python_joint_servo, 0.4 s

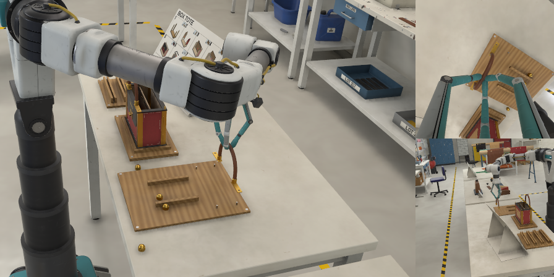R joints 84 54 -93 100 -95 83 54, 492 -216 141, 0 0 -100, -99 12 0, 5, tips 0 -14 199, 5 3 197, -5 4 197. Torso joints 480. Base. Camera -138 -1256 909, 41 75 -53, 90 -43 8
arm.servo_j([1.468, 0.936, -1.629, 1.748, -1.661, 1.441, 0.943])
arm.gripper.move(0.005)
arm.move_thumb(0.000, -0.014, 0.199)
arm.move_index(0.005, 0.003, 0.197)
arm.move_middle(-0.005, 0.004, 0.197)
torso.move(0.480)
base.move(0.000, 0.000, 0.000)

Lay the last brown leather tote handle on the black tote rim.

arm.servo_j([1.504, 0.933, -1.607, 1.781, -1.633, 1.489, 0.975])
arm.gripper.move(0.012)
arm.move_thumb(0.000, 0.009, 0.190)
arm.move_index(-0.002, -0.014, 0.191)
arm.move_middle(0.001, -0.013, 0.191)
